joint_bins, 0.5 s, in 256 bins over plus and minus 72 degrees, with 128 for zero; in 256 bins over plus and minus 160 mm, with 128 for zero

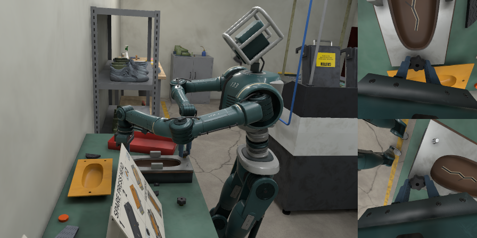R joints 82 10 -99 111 -102 83 -31, 314 31 98, 0 0 -100, 74 68 0, 36. L joints 73 16 -74 60 -110 91 33, 579 111 97, 0 0 -100, 16 99 0, 36. Torso joints 478. Base. Camera 379 1345 697, -2 -95 -31, -100 0 6

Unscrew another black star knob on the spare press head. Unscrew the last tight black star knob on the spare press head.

133 127 124 128 132 123 26 60 124 127 135 129 121 132 230 0 128 128 128 128
